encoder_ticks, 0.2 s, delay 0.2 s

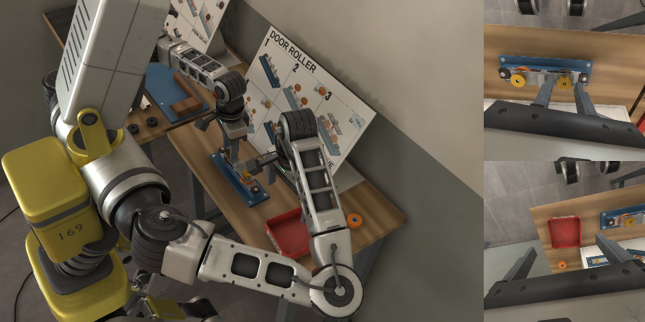R joints 75 51 -53 124 -84 116 -109, 347 -205 182, 0 0 -100, 0 100 0, 110. L joints 81 29 -84 111 83 -94 70, 379 68 74, 0 0 -100, 20 98 0, 38. Torso joints 329. Base. Camera -83 -646 970, 38 55 -74, 83 -56 1
2901,2628,1441,3460,1095,3365,813,110,2972,2380,1090,3315,2998,978,2843,38,329,0,0,2048

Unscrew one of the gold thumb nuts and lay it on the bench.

2901,2629,1441,3460,1095,3365,813,110,2962,2378,1079,3311,2983,989,2780,38,329,0,0,2048
